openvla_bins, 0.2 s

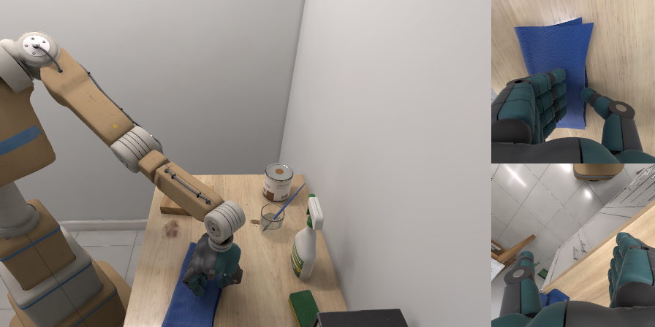R -422 458 430, -6 77 63, 65 -45 61, 156, tips 0 -96 181, 43 93 184, 14 93 184, -14 93 184, -43 93 184. L -95 331 860, -18 75 64, 97 25 -2, 29, tips 0 30 180, 43 -25 183, 14 -25 183, -14 -25 183, -43 -25 183. Camera 1757, 6 -77 -63

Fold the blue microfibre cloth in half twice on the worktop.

128 128 128 128 128 128 255 128 128 128 128 128 128 128 128 128 128 128 128 128 128 128 128 128 128 128 128 128 48 128 130 128 128 127 128 128 127 128 128 127 128 128 127 128
